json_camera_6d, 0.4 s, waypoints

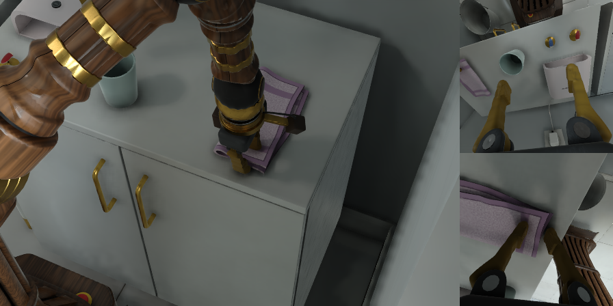R 28 1 1150, 8 47 88, -41 82 -40, 31. L -272 -253 1100, 1 57 82, -91 -33 24, 100. Camera 962, -2 -57 -82
{"right": {"position": [0.028, 0.001, 1.150], "rotation": [0.907, 0.334, -0.257, -0.414, 0.819, -0.397], "gripper": 0.031}, "left": {"position": [-0.272, -0.253, 1.100], "rotation": [-0.406, 0.752, -0.519, -0.914, -0.325, 0.243], "gripper": 0.100}}

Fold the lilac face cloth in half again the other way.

{"right": {"position": [0.032, -0.008, 1.152], "rotation": [0.906, 0.336, -0.257, -0.416, 0.818, -0.398], "gripper": 0.014}, "left": {"position": [-0.272, -0.253, 1.100], "rotation": [-0.406, 0.753, -0.518, -0.914, -0.325, 0.243], "gripper": 0.100}}
